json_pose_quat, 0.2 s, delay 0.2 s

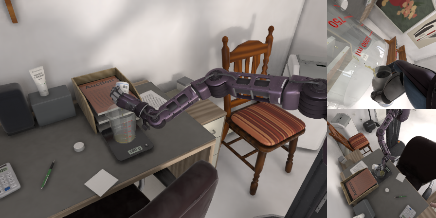R 472 -702 229, -19 -98 7, 93 -15 33, 38, tips 14 14 104, 18 61 105, 4 67 105, -10 69 102, -23 61 92. Camera 762 100 752, -43 -69 -58, -85 52 0
{"arm": {"position": [0.472, -0.702, 0.229], "rotation": [0.555, 0.591, 0.339, -0.478], "gripper": 0.038, "thumb": [0.014, 0.014, 0.104], "index": [0.018, 0.061, 0.105], "middle": [0.004, 0.067, 0.105], "ring": [-0.010, 0.069, 0.102], "little": [-0.023, 0.061, 0.092]}}

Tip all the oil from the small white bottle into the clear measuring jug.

{"arm": {"position": [0.475, -0.699, 0.232], "rotation": [0.576, 0.538, 0.331, -0.519], "gripper": 0.023, "thumb": [0.014, 0.032, 0.100], "index": [0.018, 0.052, 0.103], "middle": [0.004, 0.061, 0.104], "ring": [-0.010, 0.066, 0.102]}}
